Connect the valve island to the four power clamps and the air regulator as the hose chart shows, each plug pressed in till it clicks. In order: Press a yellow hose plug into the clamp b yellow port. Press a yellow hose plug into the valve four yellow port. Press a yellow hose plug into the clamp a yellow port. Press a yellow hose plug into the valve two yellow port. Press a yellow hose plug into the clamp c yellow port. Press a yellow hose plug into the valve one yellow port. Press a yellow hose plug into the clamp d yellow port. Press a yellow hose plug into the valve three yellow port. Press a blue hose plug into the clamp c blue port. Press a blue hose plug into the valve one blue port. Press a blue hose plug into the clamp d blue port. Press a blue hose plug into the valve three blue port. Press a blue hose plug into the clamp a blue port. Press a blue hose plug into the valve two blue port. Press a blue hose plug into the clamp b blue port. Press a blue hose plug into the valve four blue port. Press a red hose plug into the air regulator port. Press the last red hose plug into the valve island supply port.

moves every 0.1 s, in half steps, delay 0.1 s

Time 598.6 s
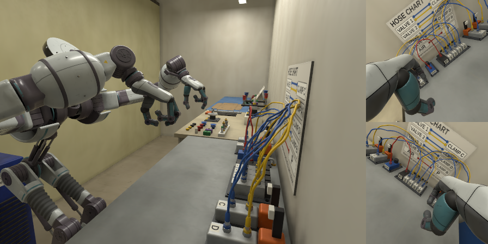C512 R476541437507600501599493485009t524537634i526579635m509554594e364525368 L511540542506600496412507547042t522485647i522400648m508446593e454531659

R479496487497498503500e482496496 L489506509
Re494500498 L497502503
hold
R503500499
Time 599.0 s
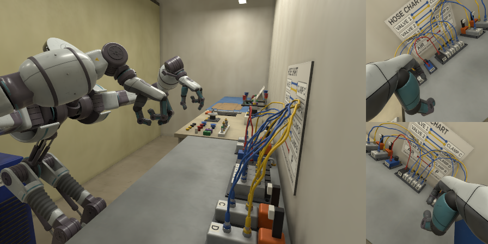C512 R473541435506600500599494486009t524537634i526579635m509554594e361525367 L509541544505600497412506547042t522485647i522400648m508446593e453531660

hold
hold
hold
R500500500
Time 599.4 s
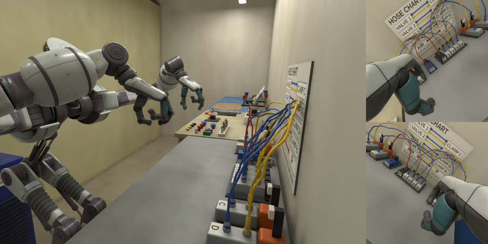C512 R473541435505600500599494486009t524537634i526579635m509554594e361525367 L509541544505600497412506547042t522485647i522400648m508446593e453531660

hold
hold
hold
hold
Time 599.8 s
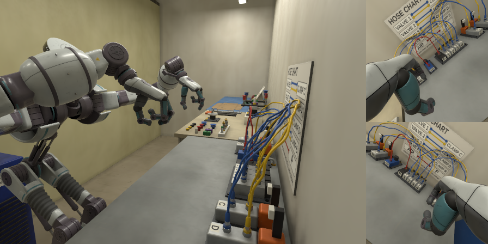C512 R473541435505600500599494486009t524537634i526579635m509554594e361524367 L509541544505600497412506547042t522485647i522400648m508446593e453531660

done
